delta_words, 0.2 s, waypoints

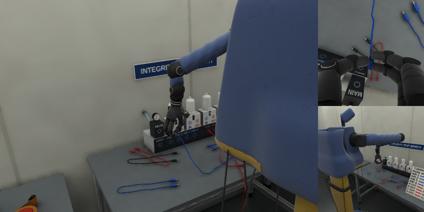R 44 612 1294, -10 99 9, -68 0 -73, 3, tips 0 -15 160, 15 8 161, -15 13 161. Base. Camera 799, -2 32 95, 100 6 0

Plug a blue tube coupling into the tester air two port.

R right 0 close 3t500516490i500488492m500486492 B500500500
